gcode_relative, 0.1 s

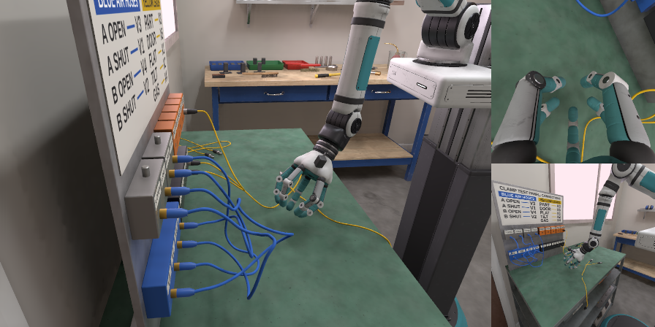R 526 334 71, 52 41 -74, 41 -89 -21, 50, tips 0 -33 146, 31 -11 146, 20 27 146, -19 26 147, -32 -10 146. Base. Camera 638 1001 520, 1 -90 -45, -100 -1 1

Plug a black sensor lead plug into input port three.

G91 G1 X-0.4 Y-7.7 Z0.4 A0.0 B0.1 C-3.8 S50.0
